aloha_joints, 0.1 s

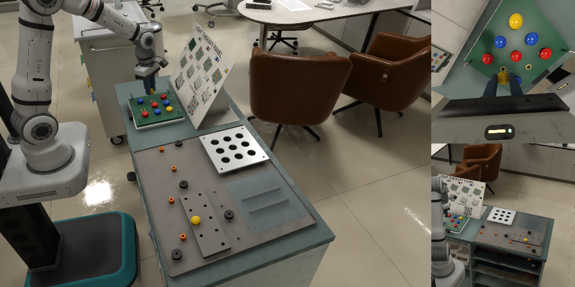R joints -31 16 115 0 49 69, 445 236 81, 0 0 -100, -60 -80 0, 25. Torso joints 455. Base. Camera 452 -918 781, 18 73 -66, 97 -22 1
[-0.550, 0.285, 2.002, 0.000, 0.857, 1.196, 0.23, 0.455, 0.000, 0.000, 0.000]

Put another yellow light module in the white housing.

[-0.546, 0.307, 2.015, 0.000, 0.823, 1.192, 0.00, 0.455, 0.000, 0.000, 0.000]
